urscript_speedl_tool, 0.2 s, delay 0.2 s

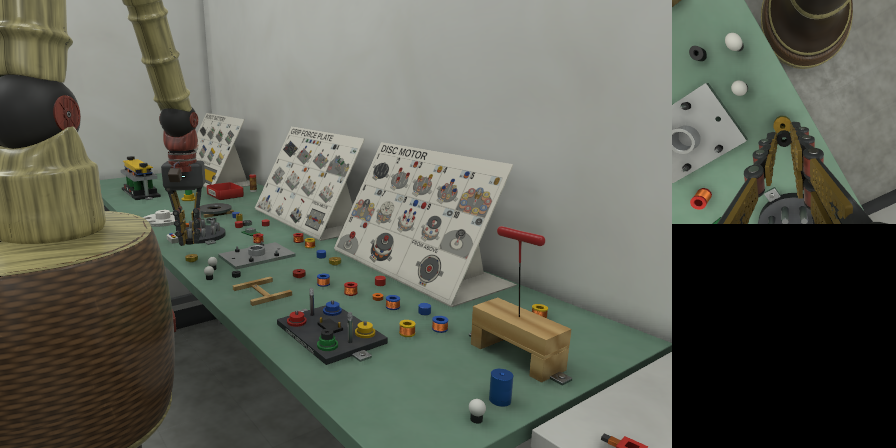R -362 383 1245, -1 100 1, -100 -1 -8, 17. Base. Camera 449, 0 28 96, 100 1 0

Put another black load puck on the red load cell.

speedl(in_tool([0.187, -0.162, -0.027, 0.00, 0.01, 0.53]), a=5)
rq_move(254)
set_base([0.000, 0.000, 0.00])
